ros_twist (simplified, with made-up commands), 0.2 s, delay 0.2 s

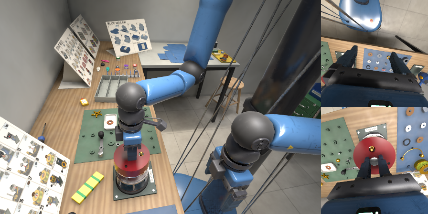R 382 33 166, 0 0 -100, 0 100 0, 25. L 159 202 192, 0 0 -100, 0 100 0, 94. Base. Camera 407 399 645, -22 -76 -61, -97 21 9

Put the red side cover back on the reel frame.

right_twist: {linear: {x: 0.000, y: 0.000, z: -0.064}, angular: {x: 0.00, y: 0.00, z: 0.00}}
right_gripper: {position: 0.000}
left_twist: {linear: {x: 0.000, y: 0.000, z: 0.000}, angular: {x: 0.00, y: 0.00, z: 0.00}}
left_gripper: {position: 0.094}
cmd_vel: {linear: {x: 0.000, y: 0.000}, angular: {z: 0.00}}
